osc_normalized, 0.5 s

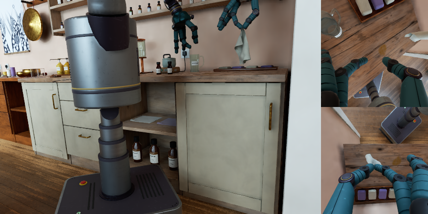R 807 -2 1186, -19 -11 -98, -70 71 6, 0, tips 0 -16 233, 37 124 232, 0 10 234, -37 139 227. L 615 311 1115, 35 -23 -91, 20 -93 31, 52, tips 0 43 231, 37 -157 213, 0 -37 233, -37 -157 213. Camera -14 -1203 992, 24 95 -20, 97 -25 -5

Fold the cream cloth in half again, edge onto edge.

[-0.042, 0.109, 0.089, -0.016, 0.031, 0.002, 0.99, 0.000, 0.000, 0.000, 0.000, 0.000, 0.000, 0.000, 0.000, 0.000, 0.000, 0.000, 0.000, 0.085, -0.134, -0.071, -0.014, -0.204, -0.180, 0.41, 0.000, 0.027, 0.013, 0.000, -0.008, -0.011, 0.000, -0.059, 0.017, 0.000, -0.010, -0.007]
